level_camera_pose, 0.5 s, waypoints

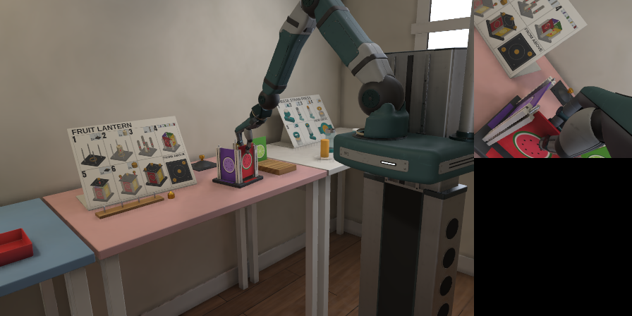R 19 303 1354, 3 99 11, -74 -6 67, 0, tips 15 38 125, 22 52 126, 4 53 125. Base. Camera 437, -1 24 97, 100 4 0
R505576588503599511426494567000t500500500i500500500m500500500 B500500500

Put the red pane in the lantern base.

R505579589502599511425494566000t501506498i500496499m500497499
